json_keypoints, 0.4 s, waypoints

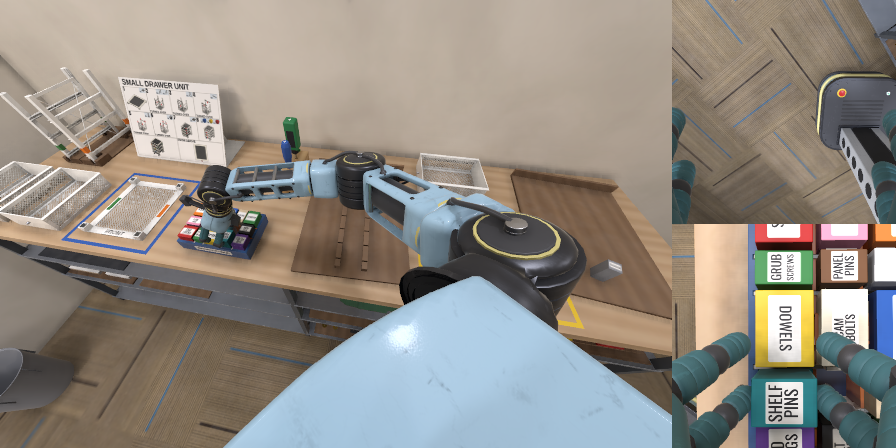R 612 -41 861, 32 24 -92, 61 -79 1, 38, tips 19 -27 131, 19 27 131, -19 25 131, -19 -25 131. L 378 427 1142, 0 0 -100, 0 -100 0, 112, tips 19 66 131, 19 -66 131, -19 -66 131, -19 66 131. Base. Head -41 53. Camera 109 -47 1398, 45 -40 -80, -66 -75 0
{"right": {"points": [573.7, -69.8, 971.1, 594.0, -18.3, 860.8, 629.4, -63.7, 861.2], "thumb": [18.9, -27.0, 131.1], "index": [18.6, 26.8, 131.0], "middle": [-18.6, 25.4, 130.6], "ring": [-18.6, -25.4, 130.6]}, "left": {"points": [377.9, 427.1, 1261.9, 377.6, 361.0, 1142.0, 377.7, 492.7, 1141.8], "thumb": [18.6, 66.1, 131.1], "index": [18.6, -66.1, 131.0], "middle": [-18.6, -66.1, 131.0], "ring": [-18.6, 66.1, 131.0]}, "base": [0.0, 0.0, 0.000], "head": [-0.724, 0.921]}

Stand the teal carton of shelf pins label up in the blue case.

{"right": {"points": [574.1, -70.0, 958.6, 594.4, -18.3, 848.4, 630.0, -64.0, 848.7], "thumb": [18.9, -26.6, 131.0], "index": [18.6, 27.6, 130.9], "middle": [-18.6, -1.6, 119.6], "ring": [-18.6, 1.6, 119.6]}, "left": {"points": [377.8, 426.7, 1262.0, 377.5, 360.8, 1142.1, 377.6, 492.5, 1142.0]}, "base": [0.2, 0.1, 0.000], "head": [-0.721, 0.920]}
